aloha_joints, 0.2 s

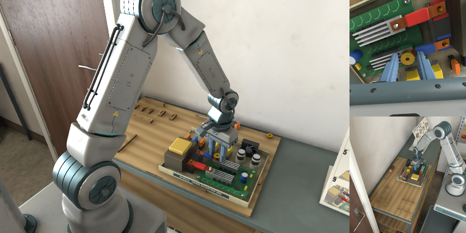R joints 8 29 -11 121 11 31 -17, 463 -130 76, 0 0 -100, 18 98 0, 33. Torso joints 556. Base. Camera -158 -390 702, 67 47 -57, 56 -83 -2
[0.146, 0.506, -0.198, 2.113, 0.189, 0.543, -0.298, 0.30, 0.556, 0.000, 0.000, 0.000]

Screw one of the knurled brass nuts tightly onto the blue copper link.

[0.266, 0.499, -0.056, 2.113, 0.060, 0.537, -0.706, 0.30, 0.556, 0.000, 0.000, 0.000]
